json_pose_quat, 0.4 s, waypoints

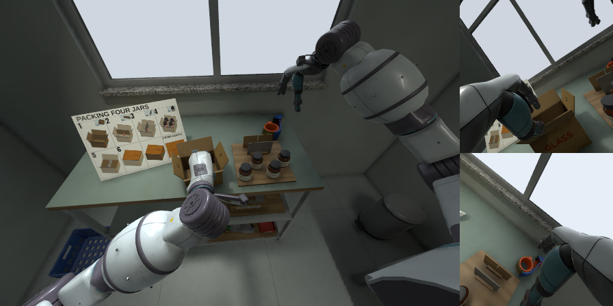R 724 -417 1159, 0 0 -100, 100 0 0, 119, tips 21 -14 152, 30 130 154, 6 130 154. L 547 -20 1030, 56 2 -83, -83 -3 -56, 30, tips 22 -33 153, 30 -83 154, 6 -83 154. Base. Head -14 46. Camera 163 -20 1497, 68 -17 -72, -25 -97 0
{"right": {"position": [0.724, -0.417, 1.159], "rotation": [0.000, 0.706, 0.708, 0.001], "gripper": 0.119, "thumb": [0.021, -0.014, 0.152], "index": [0.030, 0.130, 0.154], "middle": [0.006, 0.130, 0.154]}, "left": {"position": [0.547, -0.020, 1.030], "rotation": [0.212, -0.689, 0.663, -0.203], "gripper": 0.030, "thumb": [0.022, -0.033, 0.153], "index": [0.030, -0.083, 0.154], "middle": [0.006, -0.083, 0.154]}, "base": [0.000, 0.000, 0.000], "head": [-0.251, 0.800]}

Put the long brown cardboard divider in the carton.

{"right": {"position": [0.727, -0.414, 1.150], "rotation": [-0.008, 0.709, 0.705, 0.011], "thumb": [0.021, -0.013, 0.152], "middle": [0.006, 0.130, 0.155]}, "left": {"position": [0.546, -0.019, 1.030], "rotation": [0.211, -0.689, 0.663, -0.203], "index": [0.029, -0.083, 0.154], "middle": [0.005, -0.083, 0.155]}, "head": [-0.251, 0.798]}
